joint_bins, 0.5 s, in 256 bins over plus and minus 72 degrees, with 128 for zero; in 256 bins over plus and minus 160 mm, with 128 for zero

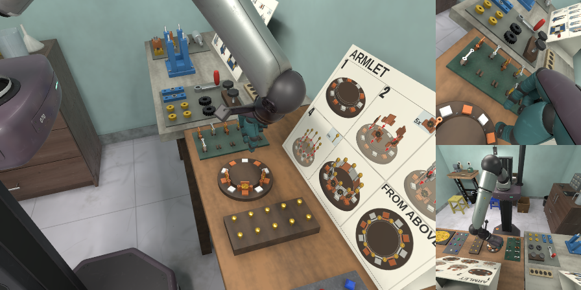R joints -2 66 -17 84 -114 -63 33, 536 35 67, 0 4 -100, -3 100 4, 10, tips 15 29 124, 15 65 125, 7 43 74, -10 40 66, -21 39 59. Torso joints 808. Base. Camera 357 -486 525, 15 75 -64, 97 -24 -7

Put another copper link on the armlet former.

111 116 141 161 225 171 112 27 128 128 128 128 128 128 128 128 128 128 128 128 128 128 128 127 128 128 128
